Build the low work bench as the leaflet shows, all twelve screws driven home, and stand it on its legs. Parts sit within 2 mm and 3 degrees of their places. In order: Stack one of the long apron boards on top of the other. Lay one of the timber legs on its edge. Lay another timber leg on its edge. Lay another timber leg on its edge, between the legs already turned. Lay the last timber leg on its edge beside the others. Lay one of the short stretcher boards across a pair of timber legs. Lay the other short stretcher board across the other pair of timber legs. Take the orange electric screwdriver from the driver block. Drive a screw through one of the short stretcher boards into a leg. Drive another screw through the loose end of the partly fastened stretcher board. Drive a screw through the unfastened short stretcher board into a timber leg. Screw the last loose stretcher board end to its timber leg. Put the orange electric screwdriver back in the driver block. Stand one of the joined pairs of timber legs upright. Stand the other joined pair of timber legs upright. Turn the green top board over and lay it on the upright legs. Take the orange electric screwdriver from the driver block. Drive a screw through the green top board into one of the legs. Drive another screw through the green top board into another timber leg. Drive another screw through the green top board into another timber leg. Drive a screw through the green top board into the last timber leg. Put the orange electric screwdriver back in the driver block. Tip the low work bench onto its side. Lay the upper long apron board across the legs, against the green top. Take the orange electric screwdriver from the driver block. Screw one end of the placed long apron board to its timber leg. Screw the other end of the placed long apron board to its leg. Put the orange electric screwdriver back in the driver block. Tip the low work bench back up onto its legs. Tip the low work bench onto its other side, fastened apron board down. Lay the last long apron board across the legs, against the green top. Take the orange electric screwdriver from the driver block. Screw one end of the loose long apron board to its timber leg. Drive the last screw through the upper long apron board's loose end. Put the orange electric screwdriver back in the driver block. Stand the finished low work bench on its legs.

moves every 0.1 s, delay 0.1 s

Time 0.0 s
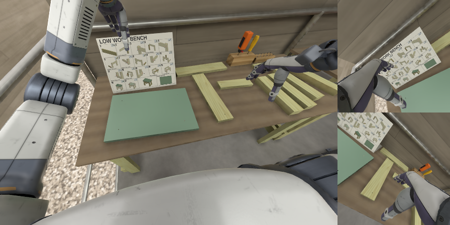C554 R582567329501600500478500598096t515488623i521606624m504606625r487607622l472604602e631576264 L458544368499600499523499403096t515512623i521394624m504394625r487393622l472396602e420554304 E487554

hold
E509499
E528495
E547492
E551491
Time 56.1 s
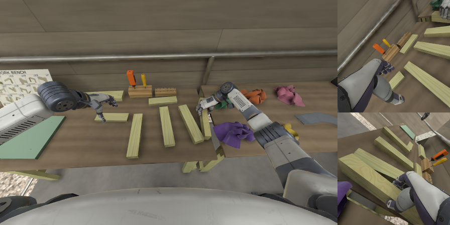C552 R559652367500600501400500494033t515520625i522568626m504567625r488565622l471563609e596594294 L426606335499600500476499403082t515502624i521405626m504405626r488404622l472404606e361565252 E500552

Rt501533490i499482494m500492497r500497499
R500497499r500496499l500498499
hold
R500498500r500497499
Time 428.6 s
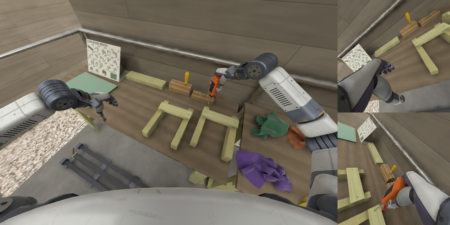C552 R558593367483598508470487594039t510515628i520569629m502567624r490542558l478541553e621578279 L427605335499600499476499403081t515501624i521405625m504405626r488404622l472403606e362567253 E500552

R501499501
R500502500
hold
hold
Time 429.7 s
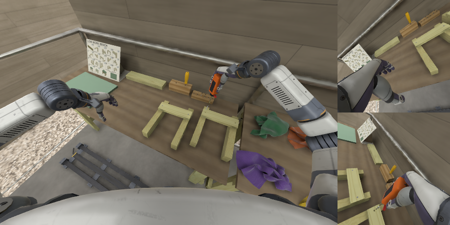C552 R558592367483598508470487594039t510515628i520569629m502567624r490542558l478541553e621578279 L427605335499600499476499403081t515501624i521405625m504405626r488404622l472403606e362567253 E500552

R499512498
R500511499
R500509499
R500507500
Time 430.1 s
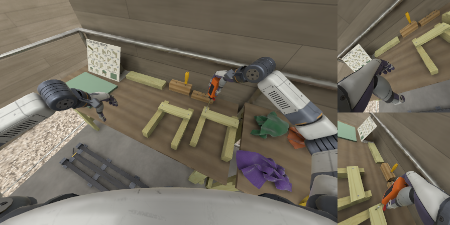C552 R558597367483598508470487594039t510515628i520569629m502567624r490542558l478541553e622580277 L427605335499600499476499403081t515501624i521405625m504405626r488404622l472403606e362567253 E500552

R500506500
R500503500
hold
hold
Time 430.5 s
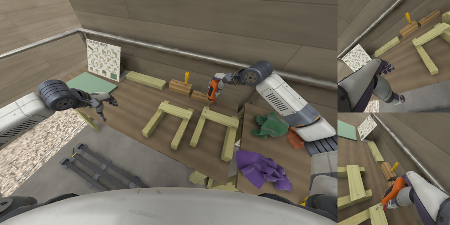C552 R558600367483598508470487594039t510515628i520569629m502567624r490542558l478541553e622581277 L427605335499600499476499403081t515501624i521405625m504405626r488404622l472403606e362567253 E500552

hold
R500501500
R500504500
R501506500
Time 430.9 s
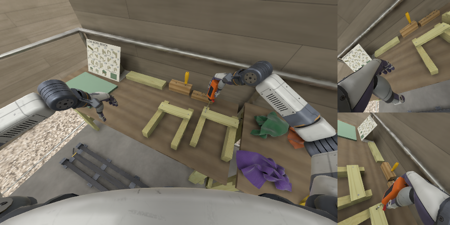C552 R558600367483598508470487594039t510515628i520569629m502567624r490542558l478541553e622581277 L427605335499600499476499403081t515501624i521405625m504405626r488404622l472403606e362567253 E500552

R501505499
R500504499
R499503499
R498502499
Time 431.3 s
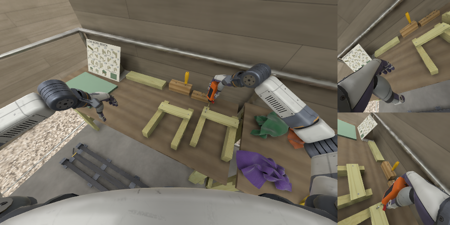C552 R558603367483598508470487594039t510515628i520569629m502567624r490542558l478541553e622582276 L427605335499600499476499403081t515501624i521405625m504405626r488404622l472403606e362567253 E500552

R498502499
R497502499
R498503500
R499503500
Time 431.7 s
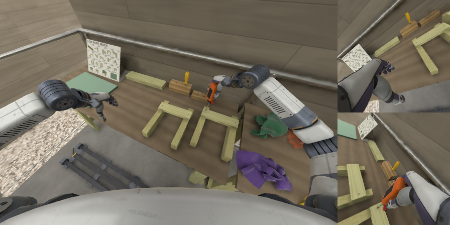C552 R557603367483598508470487594039t510515628i520569629m502567624r490542558l478541553e622582276 L427605335499600499476499403081t515501624i521405625m504405626r488404622l472403606e362567253 E500552

hold
hold
R501504500
R502506500
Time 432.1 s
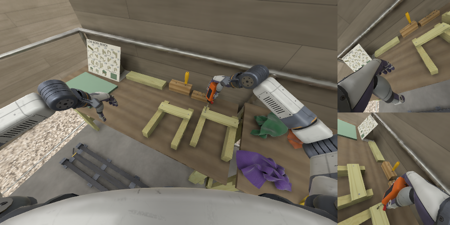C552 R557603367483598508470487594039t510515628i520569629m502567624r490542558l478541553e621582276 L427605335499600499476499403081t515501624i521405625m504405626r488404622l472403606e362567253 E500552

R502507500
R501508500
R501509500
hold
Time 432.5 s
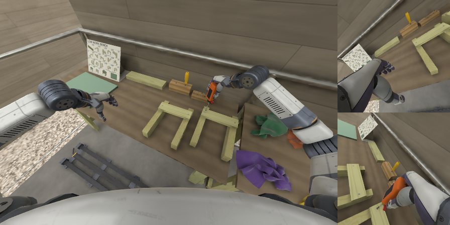C552 R558604367483598509470486594039t510515628i520569629m502568624r490542558l478541553e622582276 L427605335499600499476499403081t515501624i521405625m504405626r488404622l472403606e362567253 E500552

R501510500
R500510501
hold
R501511500
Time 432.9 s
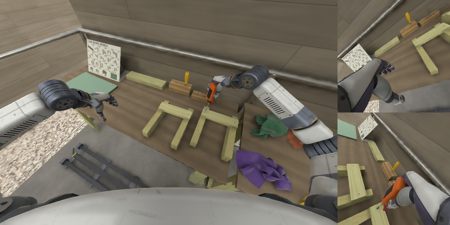C552 R557604367483598509469486594039t510515628i520569629m502567624r490542558l478541553e622583276 L427605335499600499476499403081t515501624i521405625m504405626r488404622l472403606e362567253 E500552

R501511500
R501511500499500501500
hold
hold
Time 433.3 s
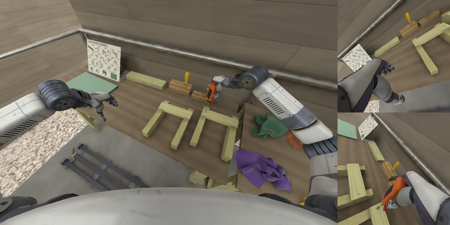C552 R557604367483598509469486594039t510515628i520569629m502567624r490542558l478541553e622583276 L427605335499600499476499403081t515501624i521405625m504405626r488404622l472403606e362567253 E500552

hold
R501511501
hold
R500511501
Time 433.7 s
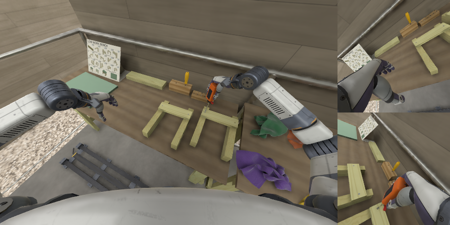C552 R558604367483598509469486594039t510515628i520569629m502567624r490542558l478541553e622583276 L427605335499600499476499403081t515501624i521405625m504405626r488404622l472403606e362567253 E500552

R500512500
hold
R501512500
R501512501
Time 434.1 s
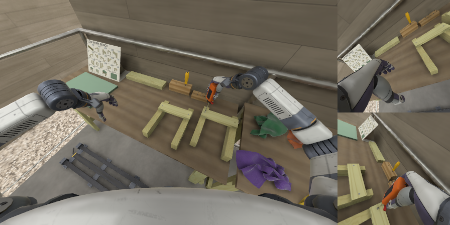C552 R557605367483598509469486594039t510515628i520569629m502567624r490542558l478541553e622583276 L427605335499600499476499403081t515501624i521405625m504405626r488404622l472403606e362567253 E500552

R501513501
R501513501
R501514500
hold
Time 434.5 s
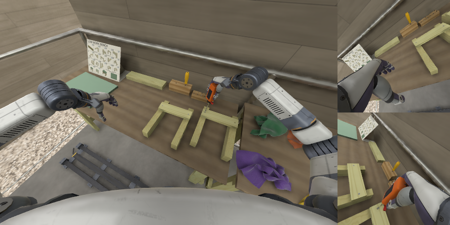C552 R558605367483598509469486594039t510514628i520569629m502567624r490542558l478541553e622583276 L427605335499600500476499403081t515501624i521405625m504405626r488404622l472403606e362567254 E500552

R501514501
hold
R500515501
hold
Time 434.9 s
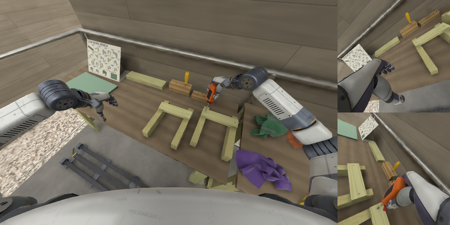C552 R558605367483598509469486594039t510514628i520569629m502567624r490542558l478541553e622583276 L427605335499600500476499403081t515501624i521405625m504405626r488404622l472403606e362567254 E500552

hold
R501515501
hold
R502515500
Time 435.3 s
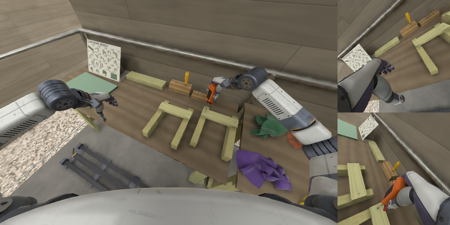C552 R558606367483598509469486594039t509514628i520569629m502567624r490542558l478541553e622583276 L427605335499600500476499403081t515501624i521405625m504405626r488404622l472403606e362567254 E500552

hold
R501515501
R501515501
R501516501
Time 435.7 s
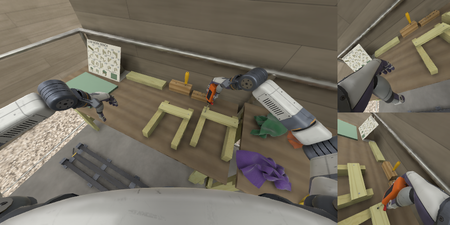C551 R558606367483598509469486594039t509514628i520569629m502567624r490542558l478541553e622583276 L427605335499600500476499403081t515501624i521405625m504405626r488404622l472403606e362567254 E500552

hold
R501516501
R501517501
hold
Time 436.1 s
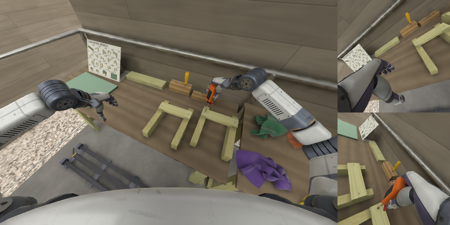C551 R558606367483598509469486594039t509514628i520569629m502567624r490542558l478541553e622583276 L427605335499600500476499403081t515501624i521405625m504405626r488404622l472403606e362567254 E500552

hold
R501517501
R501517501
R501517501
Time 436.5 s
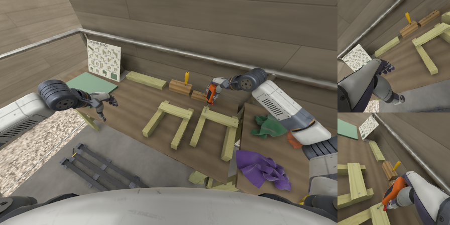C551 R558606368483598509468486594039t509514628i520569629m502567624r490542558l478541553e622584276 L427605335499600500476499403081t515501624i521405625m504405626r488404622l472403606e362567254 E500552

R502517501
R502518501
R502518502
R502518502
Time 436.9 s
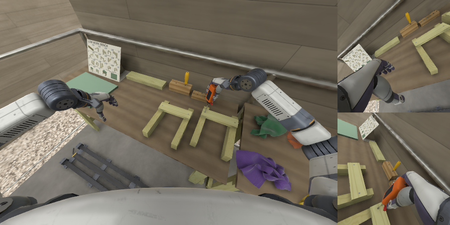C551 R558607368483598509468486594039t509514628i521569629m503567624r490542558l478541553e622584276 L427605335499600500476499403081t515501624i521405625m504405626r488404622l472403606e362567254 E500552

hold
R502518501
hold
hold
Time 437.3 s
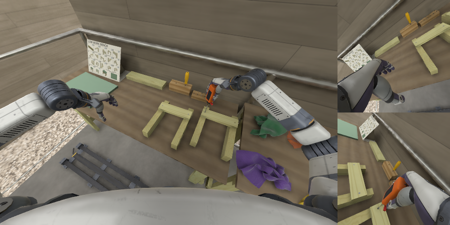C551 R558607368483598509468486594039t509514628i521569629m503567624r490542558l478541553e622584276 L427605335499600500476499403081t515501624i521405625m504405626r488404622l472403606e362567254 E500552

hold
hold
R502517501
R502517501
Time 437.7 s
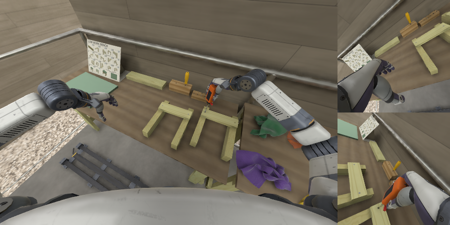C551 R558607368483598509468486594039t509514628i521569629m503567624r490542558l478541553e622584276 L427605335499600500476499403081t515501624i521405625m504405626r488404622l472403606e362567254 E500552

hold
R502518501
hold
R501518501
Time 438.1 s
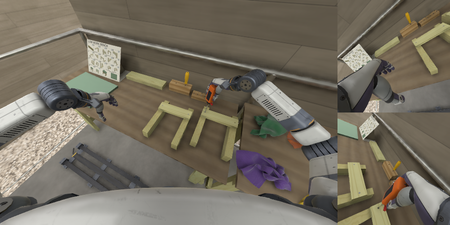C551 R558608368483598509468486594039t509514628i521569629m503567624r490542558l478541553e622584276 L427605335499600500476499403081t515501624i521405625m504405626r488404622l472403606e362567254 E500552

hold
hold
R502518501
hold
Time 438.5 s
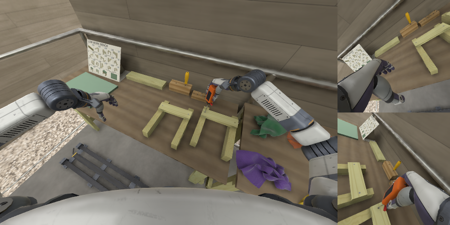C551 R558608368483598509468486594039t509514627i521569629m503567624r490542558l478541553e622584276 L427605335499600500476499403081t515501624i521405625m504405626r488404622l472403606e362567254 E500552

hold
hold
R502518501
R502518500
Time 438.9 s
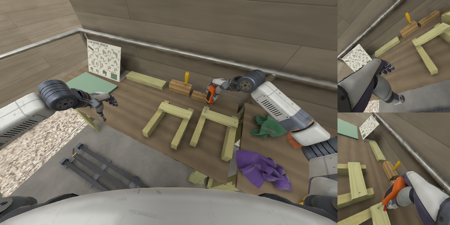C551 R558608368483598509468486594039t509514627i521569629m503567624r490542558l478541553e622584276 L427605335499600500476499403081t515501624i521405625m504405626r488404622l472403606e362567254 E500552

hold
R502518501
R502518501
hold
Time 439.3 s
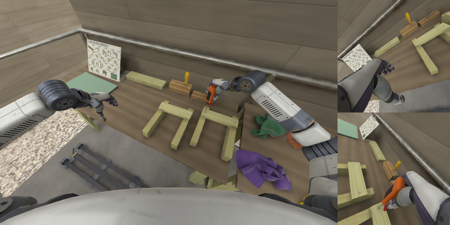C551 R558608367483598509468486594039t509514627i521569629m503567624r490542558l478541553e622584276 L427605335499600500476499403081t515501624i521405625m504405626r488404622l472403606e362567254 E500552

R502518501
R502518501
R501519501
hold
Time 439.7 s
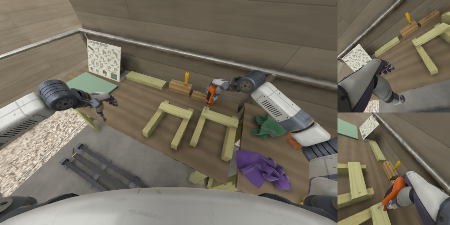C551 R558608367483598509468485594039t509514627i521569629m503567624r490542558l478541553e622584276 L427605335499600500476499403081t515501624i521405625m504405626r488404622l472403606e362567254 E500552

R502519501
R502520501
hold
hold
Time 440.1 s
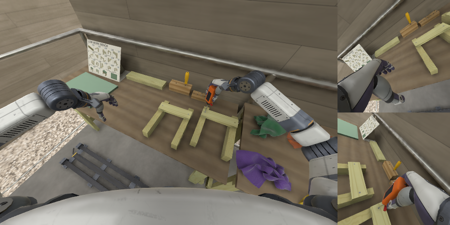C551 R558609368483598509468485594039t509514627i521569629m503567624r490542558l478541553e622584276 L427605335499600500476499403081t515501624i521405625m504405626r488404622l472403606e362567254 E500552

hold
hold
R502520502
hold
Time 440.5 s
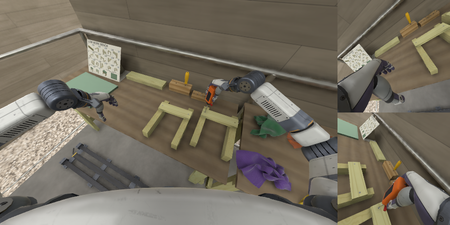C551 R558609367483598509468485594039t509514627i521569629m503567624r490542558l478541553e622584276 L427605335499600500476499403081t515501624i521405625m504405626r488404622l472403606e362567254 E500552

R502520501
hold
R503520501
R503521501
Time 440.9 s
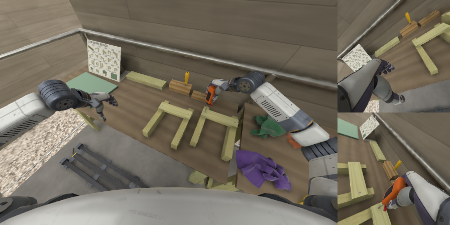C551 R557609368483598509468486594039t509514627i521569629m503567624r490542558l478541553e622585276 L427605335499600500476499403081t515501624i521405625m504405626r488404622l472403606e362567254 E500552

hold
hold
hold
hold
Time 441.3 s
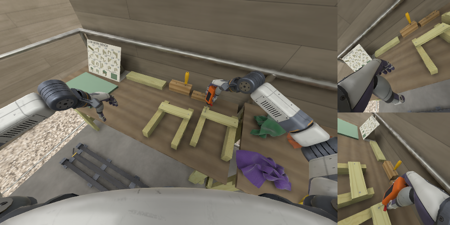C551 R558609368483598509468485593039t509514627i521569629m503567624r490542558l478541553e622585276 L427605335499600500476499403081t515501624i521405625m504405626r488404622l472403606e362567254 E500552

hold
hold
R502521501
R502522501
